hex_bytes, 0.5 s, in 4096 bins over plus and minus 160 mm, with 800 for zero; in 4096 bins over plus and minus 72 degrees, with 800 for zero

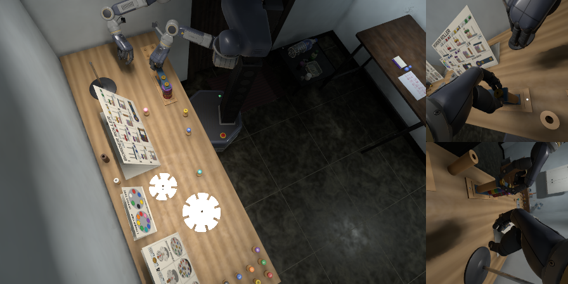R -337 1259 937, -23 86 -45, 89 0 -45, 32, tips 15 23 124, 24 70 125, 6 71 126, -10 40 66, -22 39 60. L -153 1258 919, 0 100 0, 63 0 77, 23, tips 14 -28 124, 24 -64 125, 6 -68 125, -10 -42 57, -22 -42 51. Base. Camera 1393, 12 93 35, 99 -13 0

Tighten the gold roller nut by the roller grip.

800800800800800800AA18008008008008008008008008008008008008008008007FF80C7FA8008037A8ADC80A81480C8007DC80D8007F47FF80481A8427FE80C836800800800
